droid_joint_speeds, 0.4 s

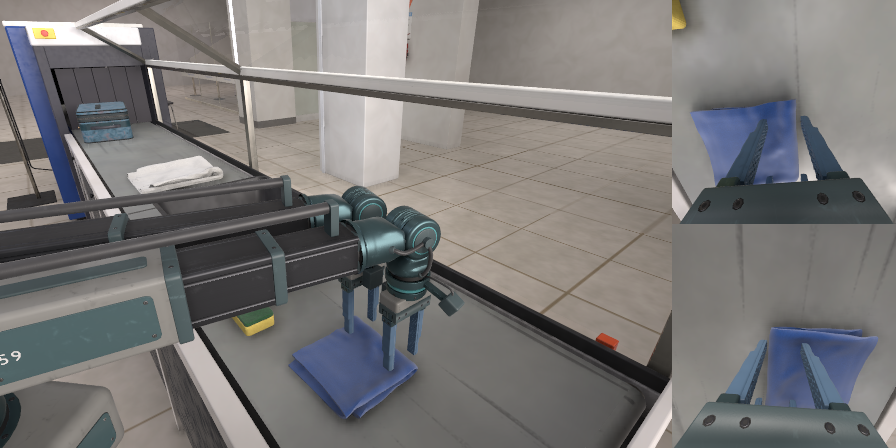R joints 56 92 86 0 -90 -101, 374 -651 42, 0 0 -100, -71 71 0, 49. L joints -61 209 236 0 -90 -73, 456 -575 42, 0 0 -100, 71 -70 0, 48. Torso joints 542. Camera -139 -611 529, 90 13 -42, 13 -99 -1

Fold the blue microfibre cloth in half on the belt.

[0.00, 0.001, 0.001, 0.00, 0.00, 0.00, 0.38, 0.00, 0.001, 0.001, 0.00, 0.00, 0.00, 0.40, -0.056]
